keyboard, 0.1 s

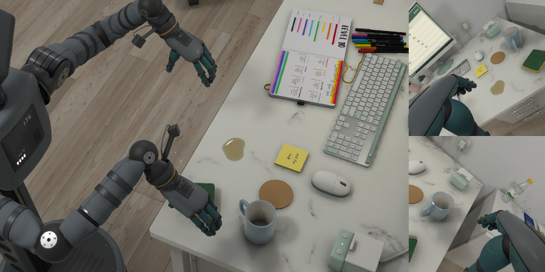R -54 1260 724, 0 100 0, 90 0 -43, 96, tips 15 -12 123, 21 106 124, 4 106 125, -13 107 122, -28 104 102. L -73 1229 1131, 0 100 0, -90 0 43, 96, tips 15 12 123, 21 -106 124, 4 -106 125, -13 -107 122, -28 -104 102. Camera 1459, -2 80 60, 100 2 0

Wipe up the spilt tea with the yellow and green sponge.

R> r1
